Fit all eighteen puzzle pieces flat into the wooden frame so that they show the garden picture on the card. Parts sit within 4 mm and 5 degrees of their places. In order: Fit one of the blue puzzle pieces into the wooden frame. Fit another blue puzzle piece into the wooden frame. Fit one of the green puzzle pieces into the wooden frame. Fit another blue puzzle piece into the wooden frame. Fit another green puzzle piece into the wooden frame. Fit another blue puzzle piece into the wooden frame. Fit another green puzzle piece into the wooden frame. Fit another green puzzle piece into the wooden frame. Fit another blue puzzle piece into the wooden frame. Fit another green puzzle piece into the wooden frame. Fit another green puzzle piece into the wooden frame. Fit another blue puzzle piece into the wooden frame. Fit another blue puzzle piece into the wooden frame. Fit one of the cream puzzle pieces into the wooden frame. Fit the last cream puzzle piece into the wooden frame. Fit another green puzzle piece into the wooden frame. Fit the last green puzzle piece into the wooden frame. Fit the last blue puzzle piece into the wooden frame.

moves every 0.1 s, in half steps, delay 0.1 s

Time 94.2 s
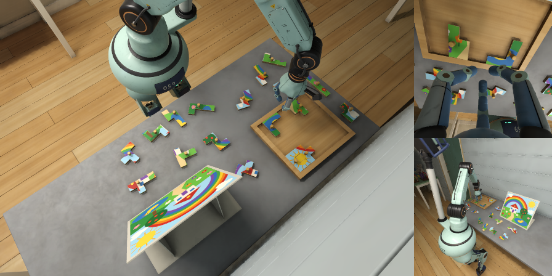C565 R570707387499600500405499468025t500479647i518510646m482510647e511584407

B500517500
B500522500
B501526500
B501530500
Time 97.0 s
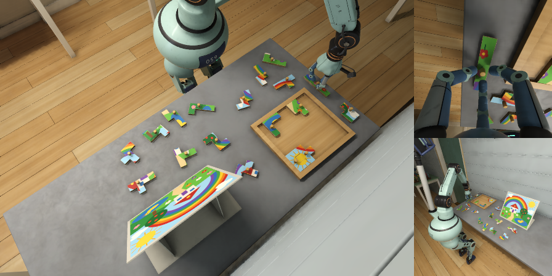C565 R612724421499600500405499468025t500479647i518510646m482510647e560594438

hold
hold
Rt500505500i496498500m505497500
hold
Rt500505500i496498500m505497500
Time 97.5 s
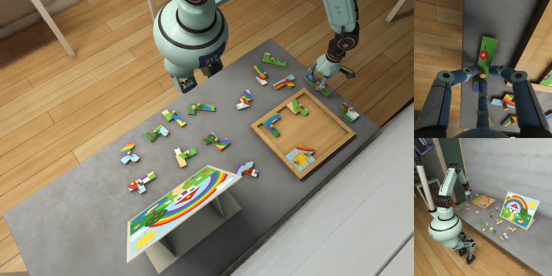C565 R612724421499600500405499468021t500482647i517510646m484509647e560594438

Rt500505500i496498500m505497500
Rt500505500i496498500m505497500
Rt500505500i496497500m505497500
Rt500505500i496497500m506497500
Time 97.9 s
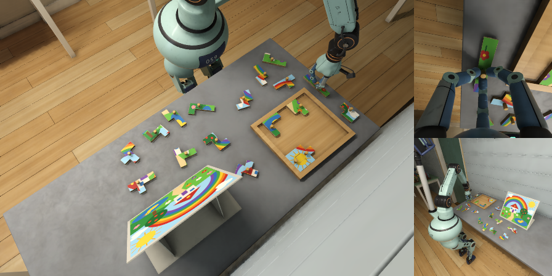C565 R612724421499600500405499468010t500487647i512507647m490506647e560594438

Rt500503498i497498498m504498497
Rt500506496i493496495m508495494
hold
Rt500505497
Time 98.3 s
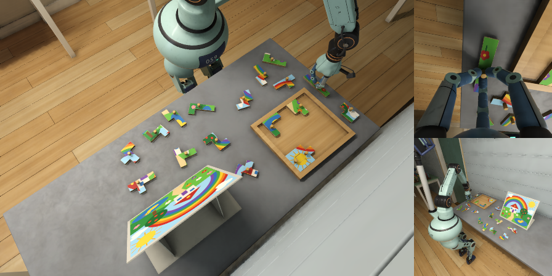C565 R612724421499600500405499468007t500489646i511507646m491505647e560594438

Rm507496496
hold
hold
R501488498
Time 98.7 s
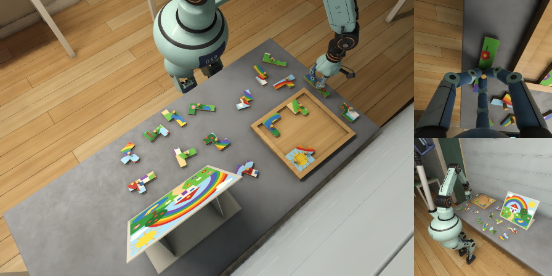C565 R612724421499600500405499468007t500489646i511507646m491505647e560594438

R501474498
R500464500
R500458500
R498462499500494500500
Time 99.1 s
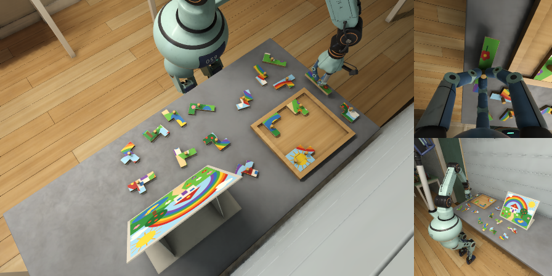C565 R613717421499600500405499468007t500489646i511507646m491505647e557589439

R497468498500488500500
R498476493500480500500
R499482492500470500500
R499490492502466501500
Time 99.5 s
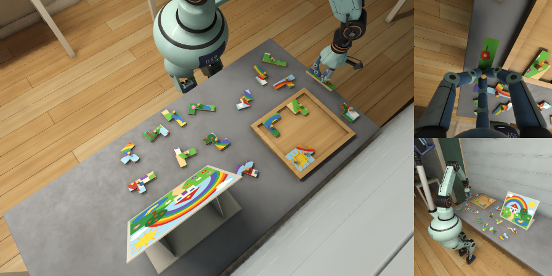C565 R612711419500600500411499453007t500489646i511507646m491505647e555586439

R499496492502464501500
R497500490500464500500
R497500490500464500500
R496500489500462500500
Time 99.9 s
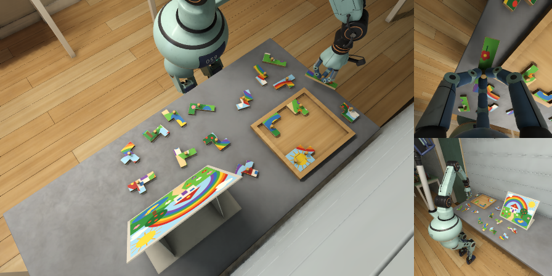C565 R612710417499600500428499431007t500489646i511507646m491505647e554586438

R496500489500464500500
R496500489500464500500
R497500490500464500500
R497498490500464500500
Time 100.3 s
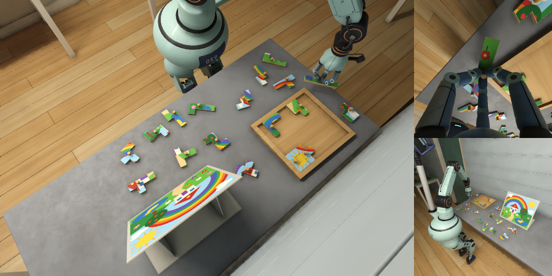C565 R611710415499600500450499414007t500489646i511507646m491505647e554586437

R496498489500464500500
R496498489500464500500
R496500489500464500500
R497500488500462500500
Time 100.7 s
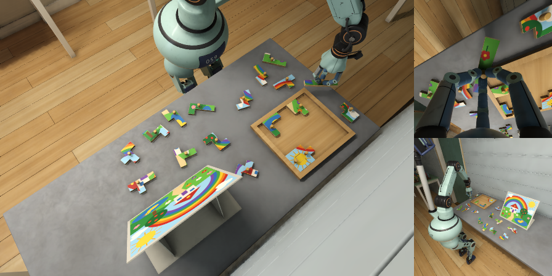C565 R610710413499600500475500403007t500489646i511507646m491505647e553586436

R497498488500462500500
R496498489500464500500
R496500489500464500500
R496500489500464500500
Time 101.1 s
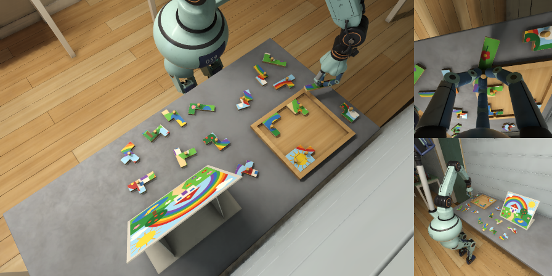C565 R609710410500600500503500400007t500489646i511507646m491505647e553586435

R497500488500464500500
R496498486500464500500
R496498486500464500500
R496500489500464500500
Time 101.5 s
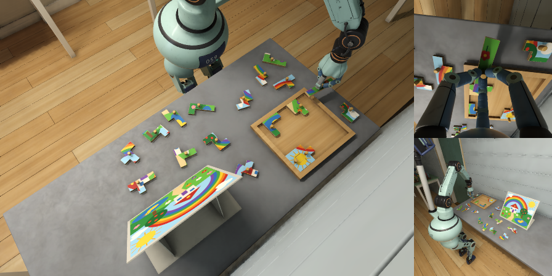C565 R608710407500600500531500405007t500489646i511507646m491505647e552586434

R496500489500462500500
R497500488500464500500
R497500488500464500500
R496502489500464500500
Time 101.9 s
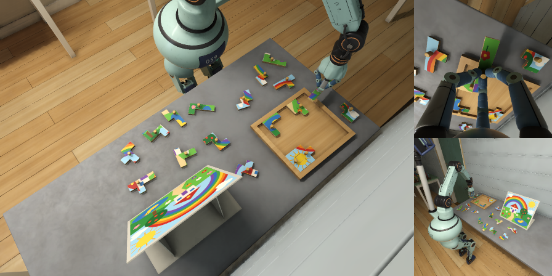C565 R608710405500600500556500417007t500489646i511507646m491505647e552587433

R496502489500464500500
R496500489500464500500
R496500489500464500500
R496500489500464500500
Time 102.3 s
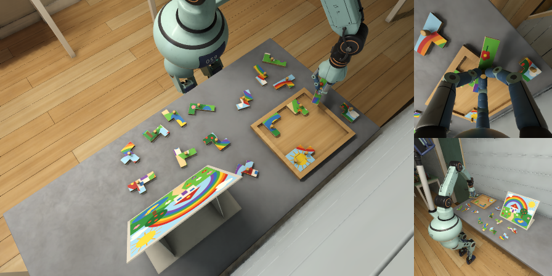C565 R607710402500600500577500436007t500489646i511507646m491505647e551587432

R496500489500464500500i494496497m508497496
R496498489500464500500
R497498488500464500500
R499500489500464500500
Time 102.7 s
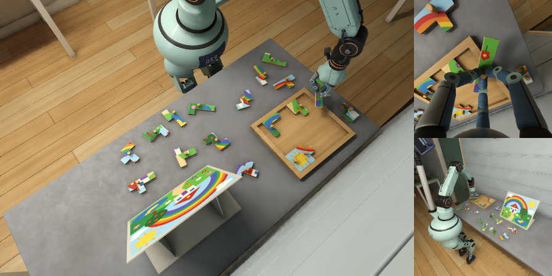C565 R606710400500600500591500460007t500489646i512507646m491505647e551587431

R497500490500464500500
R496500492500462500500
R497500490500464500500
R497500490500464500500
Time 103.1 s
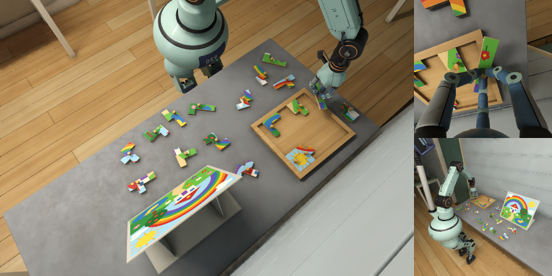C565 R605710398500600500599500487007t500489646i512507646m491505647e550588430

R496500492500464500500
R496500492500464500500
R496500492500464500500
R497506490500464500500
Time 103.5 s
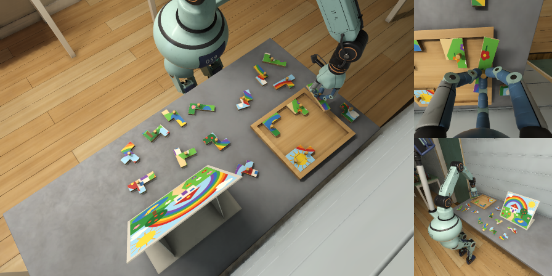C565 R604710396500600500599499514007t500489646i512507646m491505647e550588429

R497512490500468500500
R498516493500476500500
R500520497500484500500
R501524498
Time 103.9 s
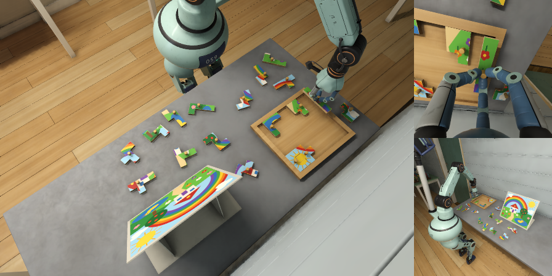C565 R604713394500600501594500533007t500489646i512507646m491505647e551590427

R501526498
R498524499
R498518499498500499500
R500510500
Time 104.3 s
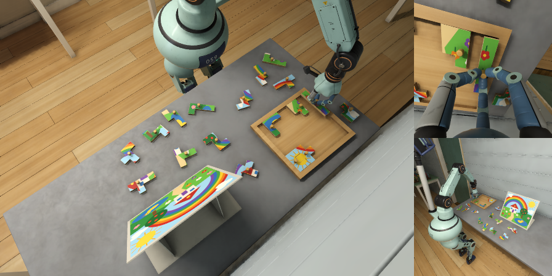C565 R604718394501600500594499534007t500489646i512507646m491505647e553593426

hold
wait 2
R500500500
R500502500500502503500
R500504500500504503500
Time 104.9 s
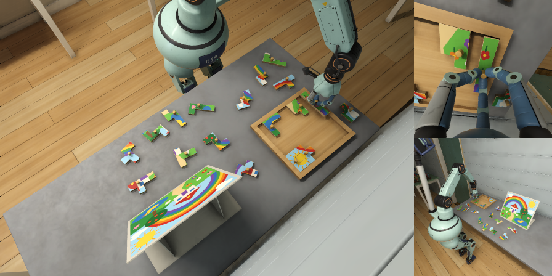C565 R604719394500600500594500533007t500489646i512507646m491505647e553593426

R502508501
R499510502
R499510502
hold
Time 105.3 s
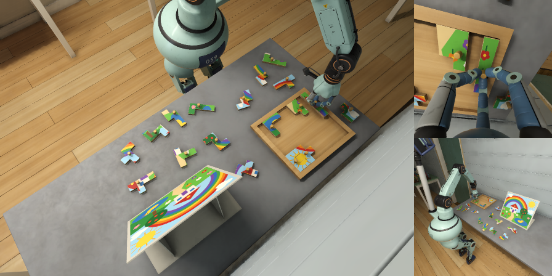C565 R604721394499600500595500532007t500489646i512507646m491505647e554595425

hold
hold
Ri493497497m507496496
R500502500
R502504501
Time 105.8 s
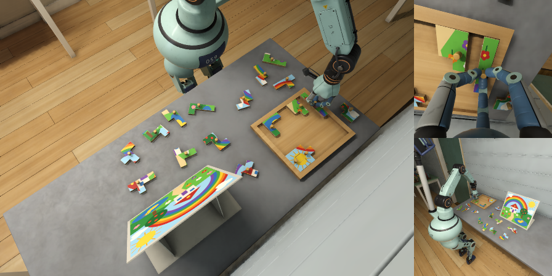C565 R604721394500600500595500532007t500489646i512507646m491505647e554595425

R502506501
R500504500
hold
hold
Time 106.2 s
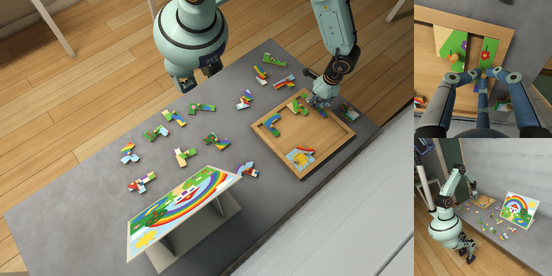C565 R604722395499600500595500532007t500489646i511507646m491505647e554595425

hold
R500502500
R500502500500498500500
hold
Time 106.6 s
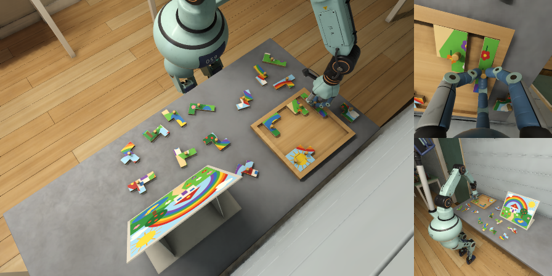C565 R604722395500600500595500532007t500489646i511507646m491505646e554595425

hold
R502502501
hold
R503500502
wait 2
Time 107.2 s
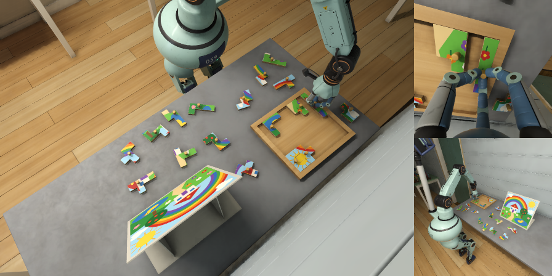C565 R605722395499600500594500533007t500488646i511507646m491505646e555595425

hold
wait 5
Rt500503499i496498498m504498498
Rt500501500i499500500m501500500
Rt500498500i502501500m499501500
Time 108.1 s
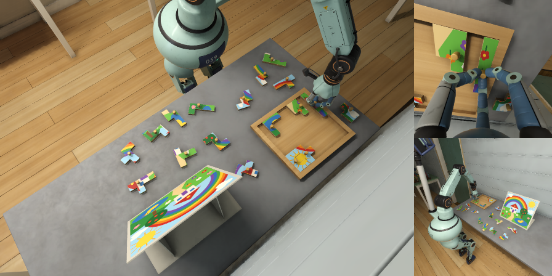C565 R605722395499600500594500533008t500488647i511506646m490505647e555595425

Rt500496500i503502500m497502500
Rt500492500i507504500m492505500
Rt500492500m492505500
Rt500496500i503502501
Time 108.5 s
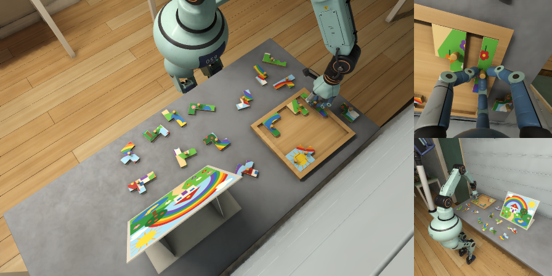C565 R605722395499600500594500533022t500480647i517510646m484509647e555596425

Ri501501500m498502500
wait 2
R500498500
R500494500
R500488500
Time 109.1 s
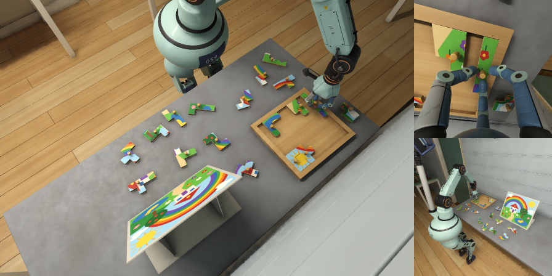C565 R605722395499600500594500533026t500479647i518511646m482510647e554595426

R500480500
R497474500500494500500
R496470502500488500500
R494466508500478500500
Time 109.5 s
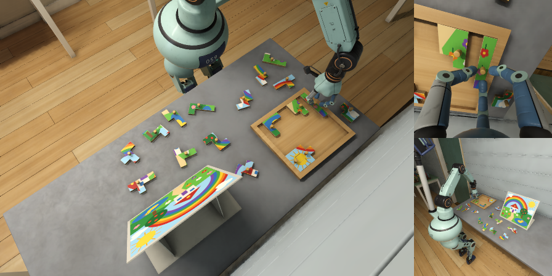C565 R604717395500600500593500536026t500479647i518511646m482510647e552592427

R489468517500470500500
R482476526500466500500
R477486535500464500500
R476494537502462501500
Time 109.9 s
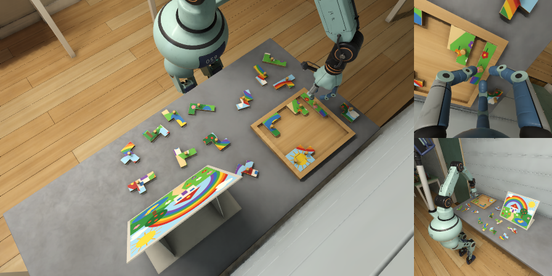C565 R601711399500600500583500556026t500479647i518511646m482510647e549585431

R474498536502462501500
R473500537500462500500
R474500538500464500500
R474500538500464500500
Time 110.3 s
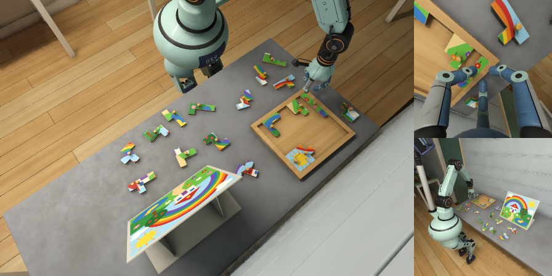C565 R595711408500600500563500577026t500479647i518511646m482510647e546581434

R472502539500464500500
R470500537502464501500
R470500537502462501500
R473500537500462500500
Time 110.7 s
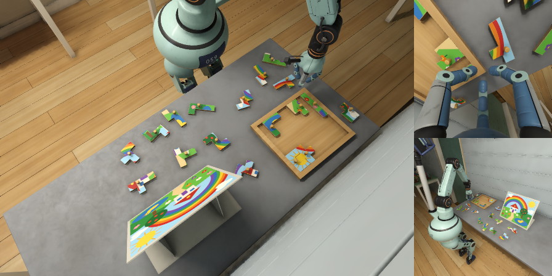C565 R589711416500600500539500592026t500479647i518511646m482510647e543577437

R474502538500464500500
R476504537500464500500
R475508534500462500500
R480516525502464501500
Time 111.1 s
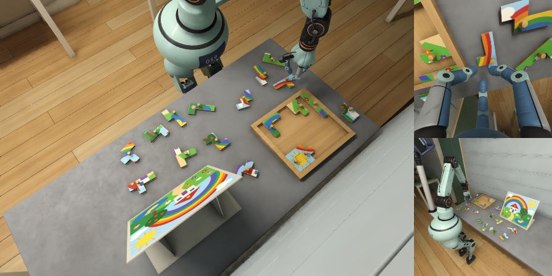C565 R584711424500600499512500599026t500479647i518511646m482510647e542574441

R489524514502468501500
R495526506500476500500
R499522502500486500500
R499516502500494500500
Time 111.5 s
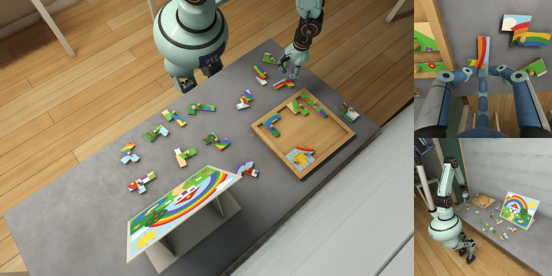C565 R581716427500600500490500600026t500479647i518511646m482510647e544576440

R502508501
R502504501
hold
hold
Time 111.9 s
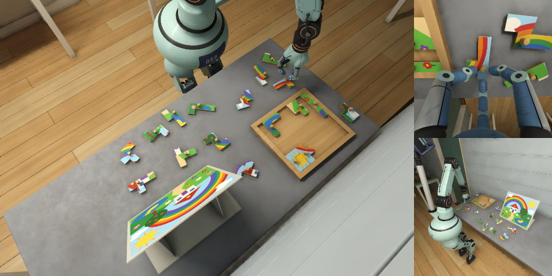C565 R581718427500600500489500599026t500479647i518511646m482510647e545577439

hold
R501506498
R501514498
R501522498
R501524498
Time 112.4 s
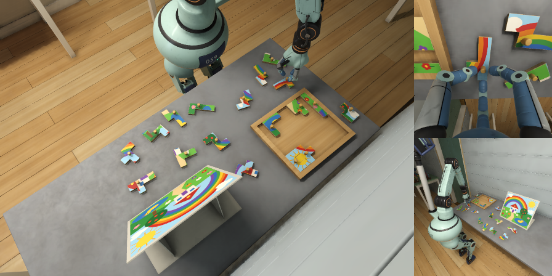C565 R582720427500600500489500599026t500479647i518511646m482510647e547579438

R502518501501500498500
R500512500
hold
R500502500
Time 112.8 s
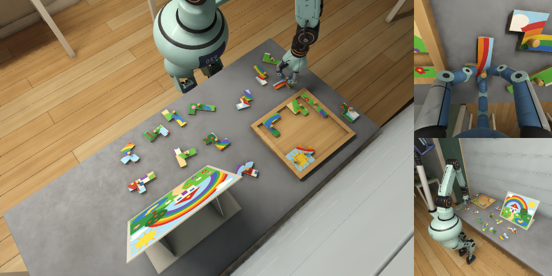C565 R582724427500600501489499599026t500479647i518511646m482510647e549581437

hold
hold
Rt500505500i496498500m505497500
hold
Rt500505500i496498500m505497500
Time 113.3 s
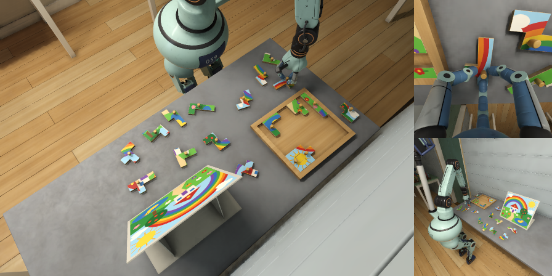C565 R582724427500600501489500599019t500483647i516509646m485509647e549581437

Rt500505500i496498500m505497500
Rt500505500i496498500m505497500
Rt500505500i496497500m505497500
Rt500505500i496497500m505497500
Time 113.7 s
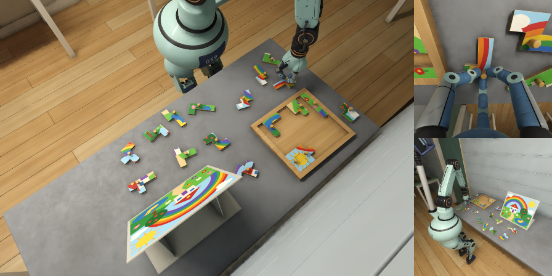C565 R582724427501600501489500599009t500488647i512507647m490506648e549581437

Rt500503498i497498498m504498497
R500500500t500505496i493496495m508495494
hold
Rm507496496
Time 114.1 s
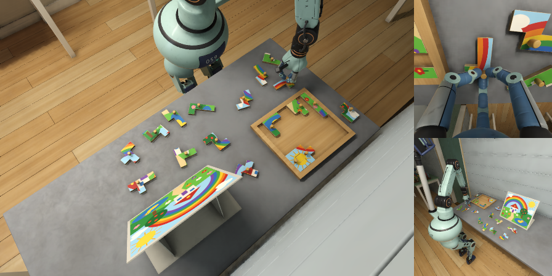C565 R582724427500600501489500599007t500489646i511507646m491505646e549581437

Rt500505498i494497497
hold
hold
R500486500
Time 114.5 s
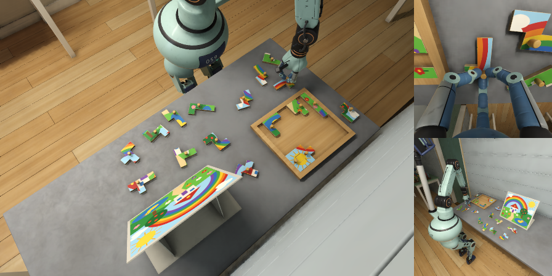C565 R582724427500600501489500599007t500489646i512507646m491505646e549581437

R499470502
R500462503
R502458501
R501462498500504500500
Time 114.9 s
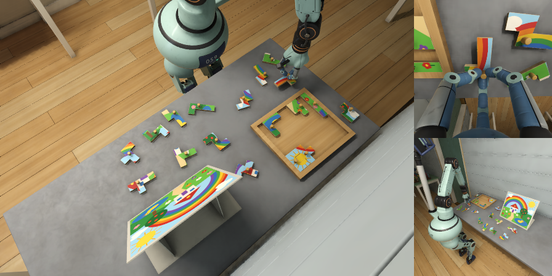C565 R582716427501600500489500599007t500489646i512507646m491505646e544576440

R501468496500512500500
R501476493502522501500
R503482490502530501500
R504490488499534502500
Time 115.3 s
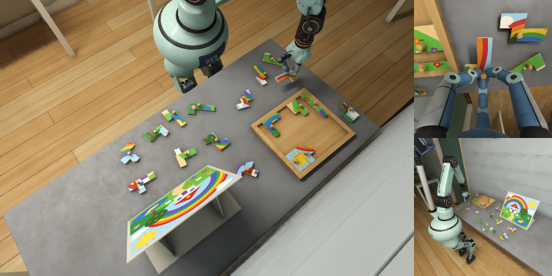C565 R582711426500600501504499600007t500489646i512507646m491505646e540573441

R506496487499538502500
R505500484500538500500
R506498479500538500500
R507498475500538500500
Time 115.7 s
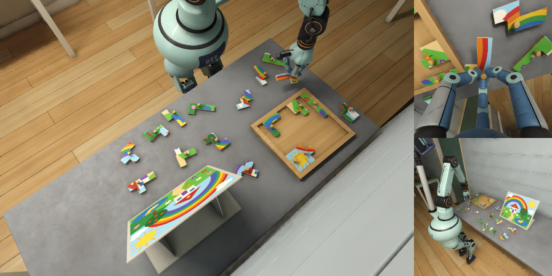C565 R583710422500600500532500595007t500489646i512507646m491505646e541573440

R508498473500538500500
R510500472500538500500
R509500469500538500500
R510500465498536499500
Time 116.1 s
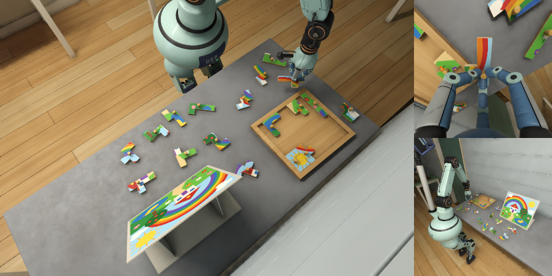C565 R585710416500600501558499581007t500489646i512507646m491505646e541575437

R513498462498536499500
R514498460500536500500
R514498457500538500500
R514500457500538500500
